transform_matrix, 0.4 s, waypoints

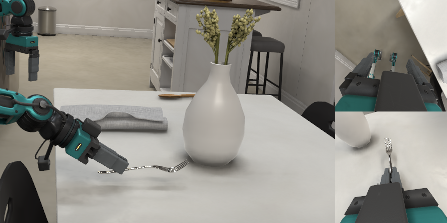R 184 -667 793, 63 -58 -52, -68 -73 -1, 9. L 472 -25 829, 0 0 -100, 0 -100 0, 94. Camera -680 -1353 1232, 80 53 -27, 57 -81 8
right matrix: 0.379 -0.682 0.626 0.184 -0.361 -0.732 -0.579 -0.667 0.852 -0.006 -0.523 0.793; gripper: 0.009
left matrix: 1.000 0.002 0.001 0.472 0.002 -1.000 0.000 -0.025 0.001 0.000 -1.000 0.829; gripper: 0.094

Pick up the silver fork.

right matrix: 0.389 -0.655 0.647 0.187 -0.320 -0.755 -0.572 -0.662 0.864 0.016 -0.503 0.796; gripper: 0.000
left matrix: 1.000 0.002 0.000 0.472 0.002 -1.000 0.000 -0.025 0.000 0.000 -1.000 0.829
